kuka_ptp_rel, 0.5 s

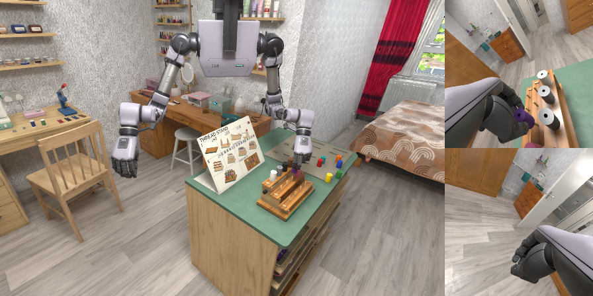R joints 11 25 104 18 -78 14, 530 -410 1007, 0 0 -100, 99 -14 0, 3, tips 15 37 125, 21 56 125, 5 55 125, -12 57 122, -30 57 109. L joints -10 11 119 20 -73 -14, 415 277 923, 0 1 -100, -94 34 0, 22, tips 15 -28 124, 22 -65 126, 5 -65 125, -12 -42 59, -27 -39 53. Torso joints 733. Base. Camera 1251 -177 1510, -86 11 -49, 12 99 2

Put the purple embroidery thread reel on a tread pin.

R: GRIP(4.0)
L: PTP_REL {A1 -0.08, A2 -0.73, A3 -1.43, A4 -0.04, A5 1.25, A6 -1.72}
L: GRIP(7.5)
L: SET_thumb({thumb_x 0.3, thumb_y 0.5, thumb_z 0.5})
L: SET_index({index_x 0.0, index_y -1.2, index_z -0.4})
L: SET_middle({middle_x 0.0, middle_y -0.2, middle_z 0.1})
L: SET_ring({ring_x 0.1, ring_y 1.0, ring_z 3.0})
L: SET_little({little_x 0.0, little_y 0.5, little_z 1.4})
